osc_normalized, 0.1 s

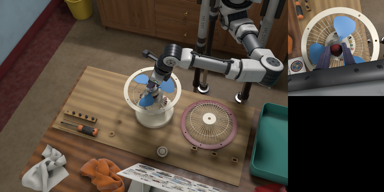R 650 -244 250, 1 -42 -91, -100 -1 0, 30. Base. Camera 1351 94 1297, -49 -27 -83, -37 93 -8

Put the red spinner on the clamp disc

[-0.002, -0.003, -0.014, 0.000, 0.000, 0.000, 0.52, 0.000, 0.000, 0.000]
